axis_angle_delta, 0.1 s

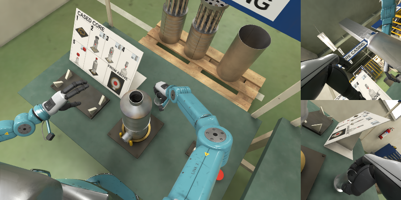R 602 -202 74, 0 0 -100, 79 62 0, 36, tips 15 21 124, 21 72 125, 4 71 125. L 452 105 250, 69 -54 -49, -35 35 -87, 96, tips 15 12 123, 21 -106 124, 4 -106 126. Base. Camera 150 -188 956, 43 3 -90, 19 -98 6

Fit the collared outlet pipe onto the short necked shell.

right position: 0.0 0.0 1.6; rotation: 0.01 -0.03 1.00 0.5; gripper: 2.1; thumb: 0.2 1.4 -0.2; index: -0.1 -1.0 -0.2; middle: 0.0 -0.5 -0.1
left position: 0.0 0.0 0.0; thumb: 0.0 0.0 0.0; index: 0.0 -0.1 0.0; middle: 0.0 0.0 0.0
base: 0.0 0.0 0.0
